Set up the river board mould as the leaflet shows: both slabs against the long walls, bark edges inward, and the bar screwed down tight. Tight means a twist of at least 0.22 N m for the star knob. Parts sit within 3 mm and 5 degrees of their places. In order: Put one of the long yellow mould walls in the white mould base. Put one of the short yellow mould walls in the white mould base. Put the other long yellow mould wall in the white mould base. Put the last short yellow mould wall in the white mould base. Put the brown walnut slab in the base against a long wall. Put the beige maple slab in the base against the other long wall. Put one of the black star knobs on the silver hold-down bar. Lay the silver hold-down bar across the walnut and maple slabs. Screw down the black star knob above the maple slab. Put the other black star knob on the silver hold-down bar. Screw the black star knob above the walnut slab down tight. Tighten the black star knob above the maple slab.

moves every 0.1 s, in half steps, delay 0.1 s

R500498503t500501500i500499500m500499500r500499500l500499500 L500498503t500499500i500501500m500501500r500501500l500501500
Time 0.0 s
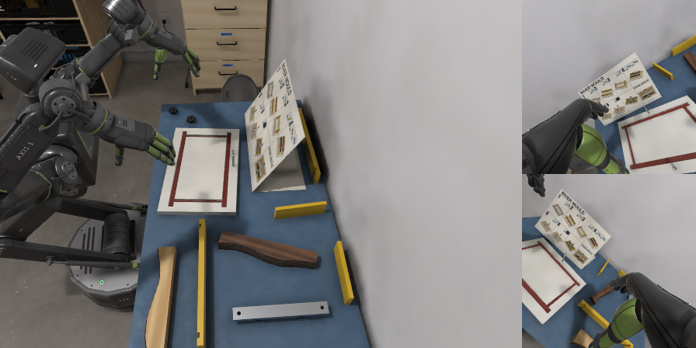C551 R436650381500600500597500523096t515488623i521606624m504606625r487607622l472604602e364643334 L443647461500600500403500477096t515512623i521394624m504394625r487393622l472396602e397641516

R506504491t500511501i500488501m500488500r500488500l500491505 L498502511500506500500t500489501i500512501m500512500r500512500l500509505
R514514475500502500500i500487501l500492504 L496508522500514500500i500513501l500508504e491500536
R526526457t500515501i500487501m500488500r500489500 L497514537500522500500t500485501i500513501m500512500r500512500e486502559
R534536444500504500500t500513500i500488500m500488500r500489500l501490504 L495516548499528498500t500487500i500512500m500512500r500512500l501510504e485510572
R540542439t500513500i500488500m500488500r500488500l500487502 L497520554500532500500t500487500i500512500m500512500r500512500l500513502e483518576
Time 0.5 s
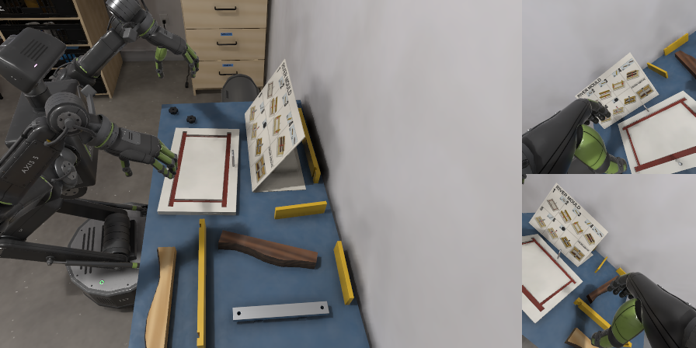C551 R441656371500600501598500521071t515504625i521589626m504591625r488592622l473592608e366649330 L443650468501600500400501493071t515496625i521411626m504409625r488408622l473407608e394643528

R540548439499504498500t500512500i500490500m500488500r500488500l500487501 L500522554500534500500t500488500i500510500m500512500r500512500l500513501e481520573
R536552440497506500500t500511500i500490500m500488500r500488500l500490500 L498522553498534501500t500489500i500510500m500512500r500512500l500510500
R534552441t500505500i500498500m500499500r500494500l500498499 L496522552498534501500t500495500i500502500m500501500r500506500l500502499e487534561
R534556444500504500500t501515498i500492499m500497499r500494500l500497500 L496522552500534500500t501485498i500508499m500503499r500505500l500503500
R533560450500506500500t500499500i500498500m500499500l500498500 L497520554500534500500t500501500i500502500m500501500
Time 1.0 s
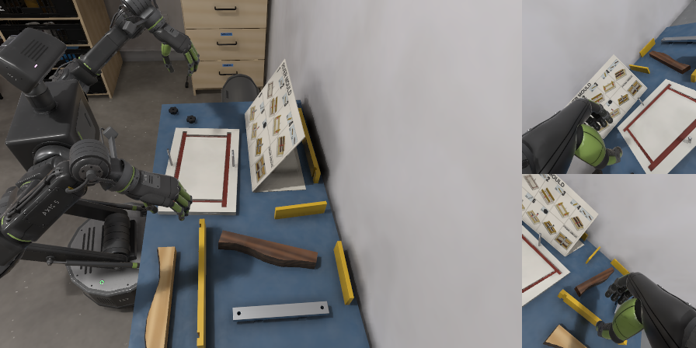C551 R451669356500600500598500517045t515517624i521577626m504579625r488577622l473579609e370660325 L442656481500600500402500522046t515483624i521423626m504421625r488423622l473421609e391649543

R532564452t501509498i500492499m500494499r500498500 L496520552500534500500t500491498i500508499m500506499
R529566452499504498500t499496500i500501500m500497500 L496520552500532500500t499504500i500499500m500503500
R524560461499504498500t500498500i500501500e527580490 L497516547500528500500t500502500i500499500
R520548473497504500500e504534495 L497512537498524501500
R515540480t500498501 L497510534500520500500t500502501
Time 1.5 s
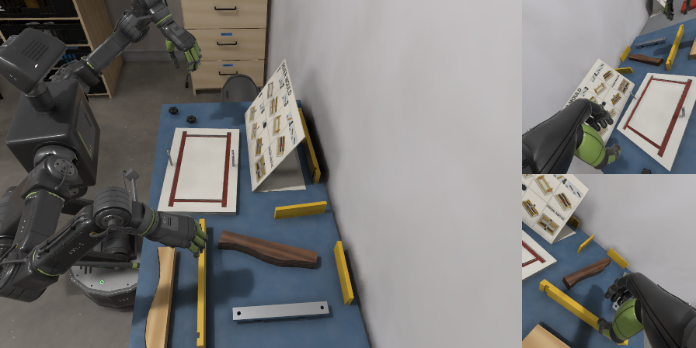C551 R459687343500600501599500514038t515521624i521574625m504575625r488575622l473577609e377681321 L442661494500600500413500550038t515479624i521426625m504425625r488425622l473423609e388660555

R514544478 L496512535500522500500
R516560474500504500500 L495516541500526500500
R518570470500506500500 L497520547500530500500
R514568475 L496522550500534500500
R512560482499502498500 L497522551500534500500
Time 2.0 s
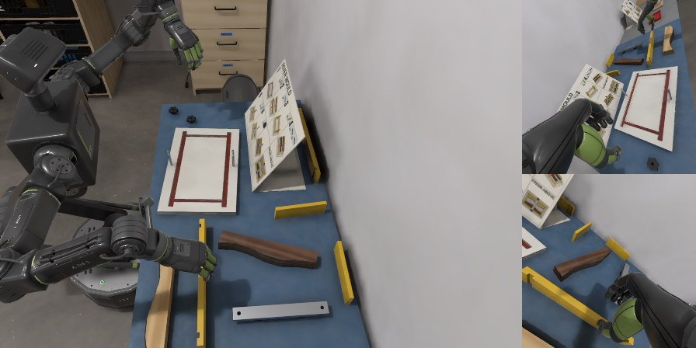C551 R465705335499600500599501510040t515520624i521574625m504575625r488575622l473577609e369677320 L441667506501600500431501573040t515481624i521426625m504425625r488425622l473423609e385669562

R508546487499502498500 L496522552500534500500
R504530492500502500500 L496522552501532502500
R500514497 L497518547500530500500
R500502500 L498514538500526500500
L498512531500520500500
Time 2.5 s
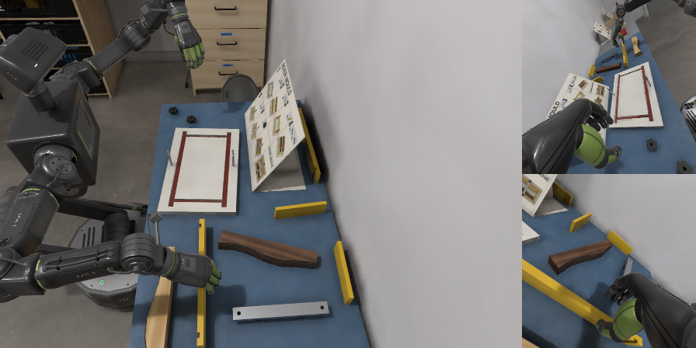C551 R466713333500600500600500509040t515520624i521574625m504575625r488575622l473577609e369676320 L441673519500600500455501589040t515480624i521426625m504425625r488425622l473423609e384675565

L499508523500514500500
L498502511
hold
hold
hold
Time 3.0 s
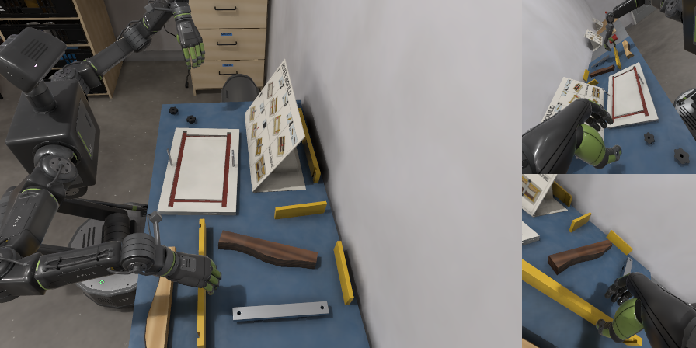C551 R466713333500600500600500509040t515520624i521574625m504575625r488575622l473577609e369676320 L441674522500600499461501592040t515480624i521426625m504425625r488425622l473423609e384676565

hold
hold
R498494504 L496498505
hold
hold
R497496502
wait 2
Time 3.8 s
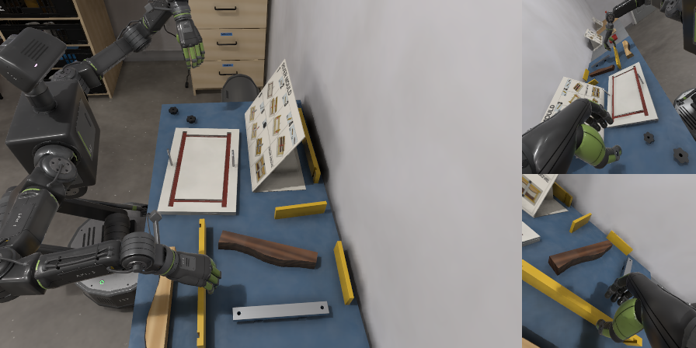C551 R466712333500600500600500509040t515520624i521574625m504575625r488575622l473577609e369676320 L441674522500600500461500592040t515480624i521426625m504425625r488425622l473423609e384676566

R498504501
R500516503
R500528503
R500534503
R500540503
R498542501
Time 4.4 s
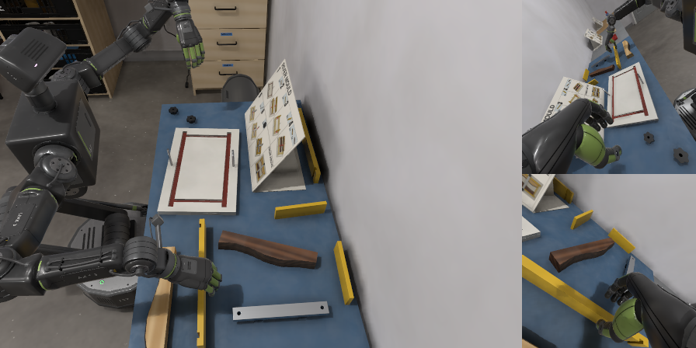C551 R466720334500600500600500509040t515520624i521574625m504575625r488575622l473577609e368676320 L441674522500600500461500592040t515480624i521426625m504425625r488425622l473423609e384676566

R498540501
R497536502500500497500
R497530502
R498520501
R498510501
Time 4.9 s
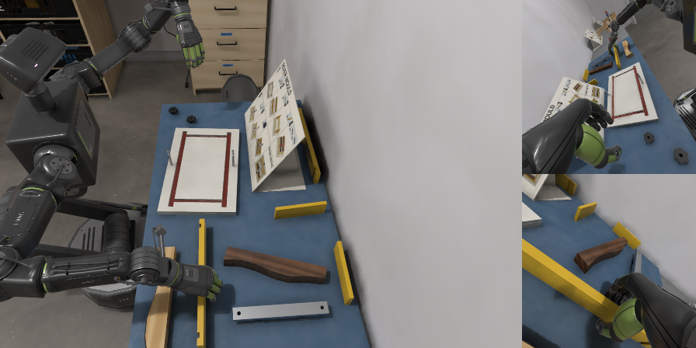C551 R466730334501600500600499509040t515520624i521574625m504575625r488575622l473577609e367676320 L441674522500600500461500592040t515480624i521426625m504425625r488425622l473423609e384676566

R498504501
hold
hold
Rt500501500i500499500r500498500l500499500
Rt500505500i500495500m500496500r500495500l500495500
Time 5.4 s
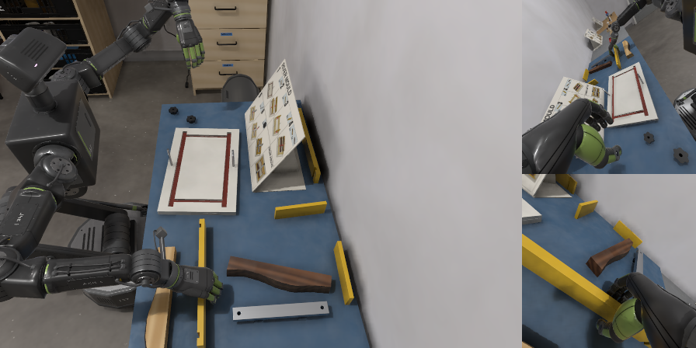C551 R466731333501600500600499509040t515520624i521574625m504575625r488575622l473577609e367676320 L441674522500600500461500592040t515480624i521426625m504425625r488425622l473423609e384676566

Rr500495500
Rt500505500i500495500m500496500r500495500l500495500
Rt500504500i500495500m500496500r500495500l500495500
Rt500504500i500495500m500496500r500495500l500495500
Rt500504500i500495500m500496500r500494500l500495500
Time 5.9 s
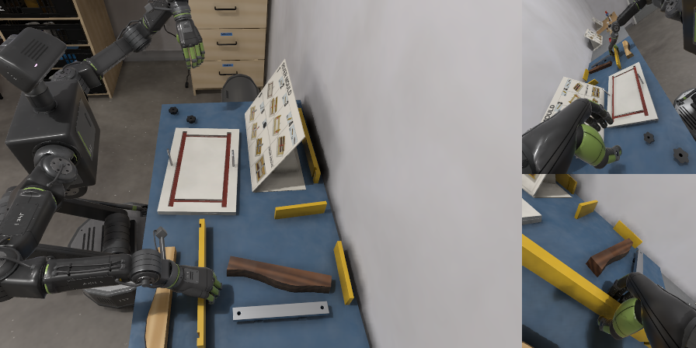C551 R466731333501600500600499509027t515526624i521567625m504569625r488567622l472570609e367676320 L441674522500600500461500592040t515480624i521426625m504425625r488425622l473423609e384676566

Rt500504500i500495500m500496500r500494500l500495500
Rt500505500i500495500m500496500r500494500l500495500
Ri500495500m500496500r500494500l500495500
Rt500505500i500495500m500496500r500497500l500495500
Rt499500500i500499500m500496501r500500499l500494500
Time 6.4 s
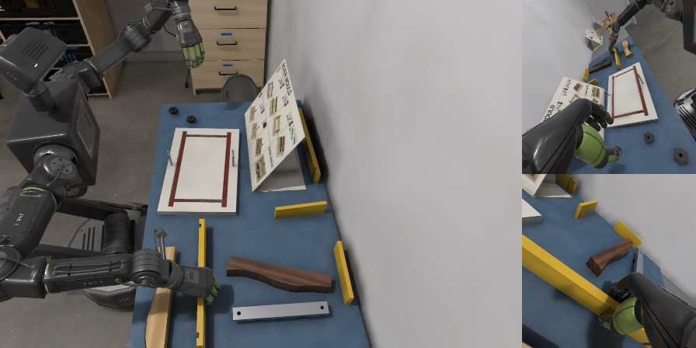C551 R466731334501600500600499509015t515531625i521560626m504563625r487560622l472562609e367676320 L441674522500600500461500592040t515480624i521426625m504425625r488425622l473423609e384676566

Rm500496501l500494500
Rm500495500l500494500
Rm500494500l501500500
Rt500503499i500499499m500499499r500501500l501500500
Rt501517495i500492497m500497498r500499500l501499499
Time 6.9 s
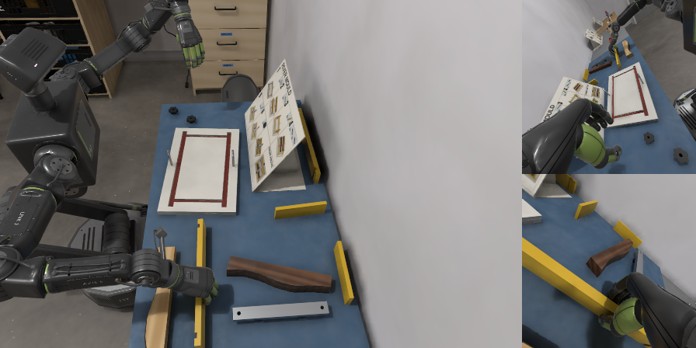C551 R466731334501600500600499509014t515529625i521560626m504558626r487560621l472557610e367676320 L441674522500600500461500592040t515480624i521426625m504425625r488425622l473423609e384676566

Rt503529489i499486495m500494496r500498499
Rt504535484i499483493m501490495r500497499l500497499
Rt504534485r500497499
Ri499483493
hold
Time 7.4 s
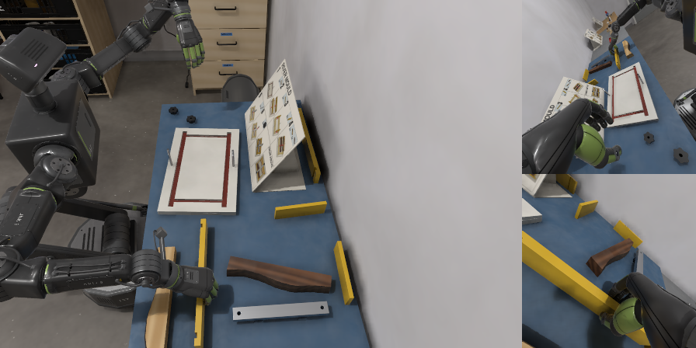C551 R466732333501600500600499509010t516533624i521558625m505558625r487558621l472557609e367676320 L441674522500600500461500592040t515480624i521426625m504425625r488425622l473423609e384676565

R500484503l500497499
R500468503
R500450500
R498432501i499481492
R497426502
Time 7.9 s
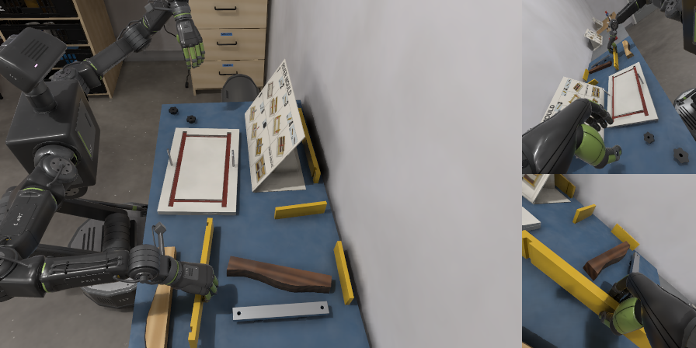C551 R467724333501600500600499509010t517534624i521559626m505558625r487557620l472554609e367676320 L441674522500600500461500592040t515480624i521426625m504425625r488425622l473423609e384676566

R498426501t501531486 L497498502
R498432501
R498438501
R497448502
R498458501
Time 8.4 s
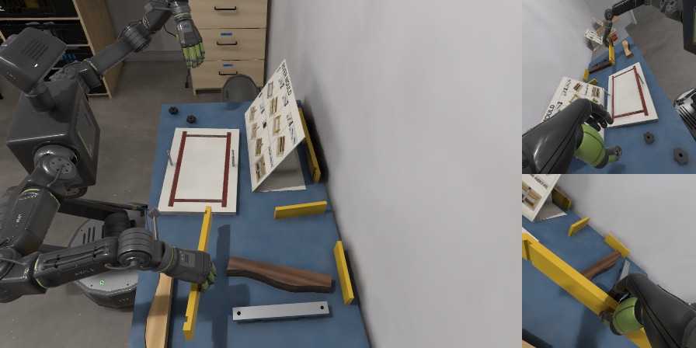C551 R467707333501600500600499509010t517534624i520559625m505558625r487557620l472554609e369677320 L441674522500600500461500592040t515480624i521426625m504425625r488425622l473423609e384676566

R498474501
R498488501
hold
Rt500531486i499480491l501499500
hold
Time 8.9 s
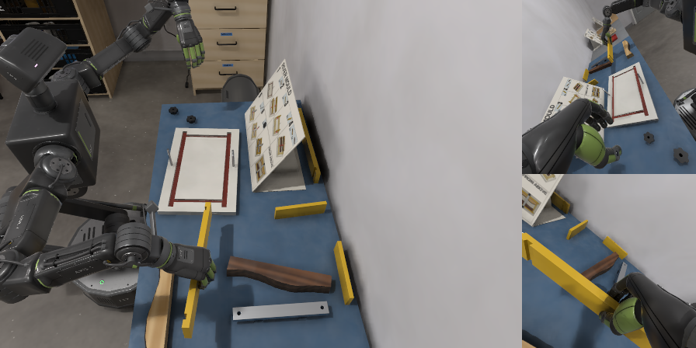C551 R467703333501600500600499509010t517534624i520559625m505558625r487557620l472554609e372678320 L441674522500600500461500592040t515480624i521426625m504425625r488425622l473423609e384676566

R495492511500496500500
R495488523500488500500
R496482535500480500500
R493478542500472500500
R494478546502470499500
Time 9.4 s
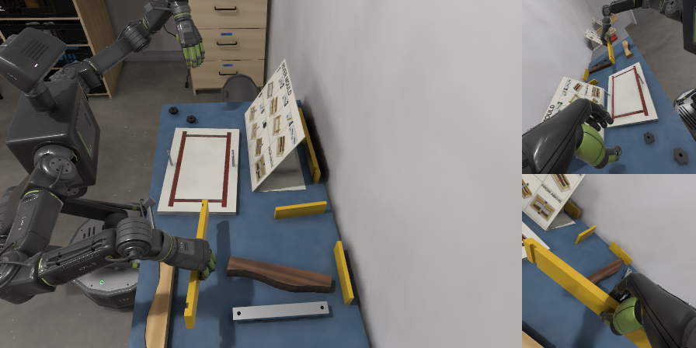C551 R466700340500600500597500523009t515534624i517559625m505558625r487557620l473554609e375681320 L441674522500600500461500592040t515480624i521426625m504425625r488425622l473423609e384676566

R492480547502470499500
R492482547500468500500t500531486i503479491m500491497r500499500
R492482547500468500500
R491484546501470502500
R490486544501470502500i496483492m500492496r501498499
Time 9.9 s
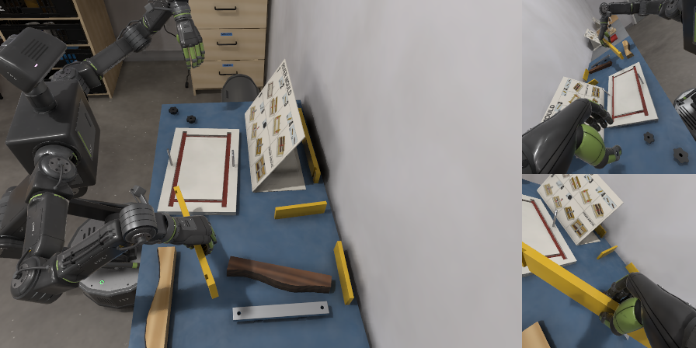C551 R464696353501600500586500551010t515532625i525557625m504557625r487557621l473555609e385689322 L441674522500600500461500592040t515480624i521426625m504425625r488425622l473423609e384676566

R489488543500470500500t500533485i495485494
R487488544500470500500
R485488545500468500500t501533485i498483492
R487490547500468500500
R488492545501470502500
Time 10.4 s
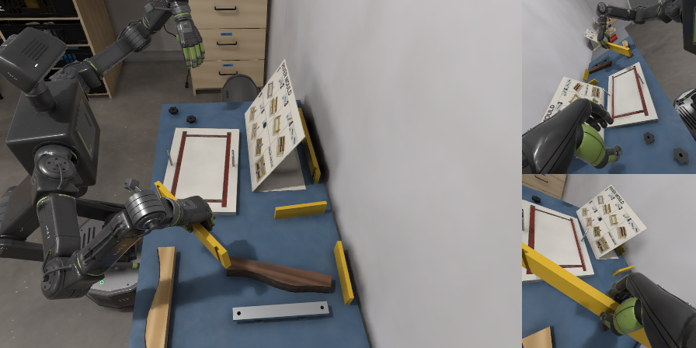C551 R462694363501600500570500572010t514533624i522558625m504557625r488557620l473555609e393694326 L441674522500600500461500592040t515480624i521426625m504425625r488425622l473423609e384676566

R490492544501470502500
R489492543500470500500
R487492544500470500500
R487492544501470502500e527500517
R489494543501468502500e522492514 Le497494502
